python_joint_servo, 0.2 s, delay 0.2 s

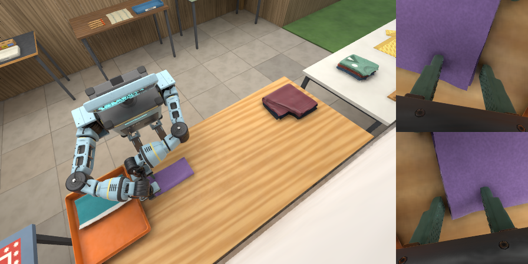R joints 114 30 -90 88 95 -86 -123, 531 -124 817, -15 11 -98, 0 99 11, 47. L joints 115 -10 -93 80 80 -93 91, 437 -121 816, 8 11 -99, 0 -99 -11, 48. Torso joints 347. Base. Camera 969 7 1874, -52 24 -82, 52 85 -8
right.servo_j([1.996, 0.519, -1.567, 1.534, 1.653, -1.500, -2.143])
right.gripper.move(0.047)
left.servo_j([2.006, -0.176, -1.625, 1.405, 1.388, -1.626, 1.580])
left.gripper.move(0.048)
torso.move(0.347)
base.move(0.000, 0.000, 0.000)

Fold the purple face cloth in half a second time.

right.servo_j([1.985, 0.525, -1.559, 1.535, 1.654, -1.481, -2.152])
right.gripper.move(0.036)
left.servo_j([2.005, -0.183, -1.634, 1.391, 1.392, -1.640, 1.573])
left.gripper.move(0.035)
